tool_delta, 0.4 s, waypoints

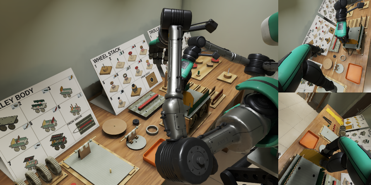R 181 617 933, -6 99 -8, -60 -10 -79, 0, tips 15 38 124, 24 53 125, 6 54 125, -10 42 59, -21 40 53. L 91 399 732, 0 100 0, 13 0 -99, 96, tips 15 12 123, 21 -106 124, 4 -106 125, -13 -107 122, -28 -104 102. Base. Camera 812, 0 55 83, 100 -1 0

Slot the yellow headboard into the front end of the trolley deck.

R501497508501501501499t501507498i499496499m500497498r500500500l500500500 L500500500 B500500500
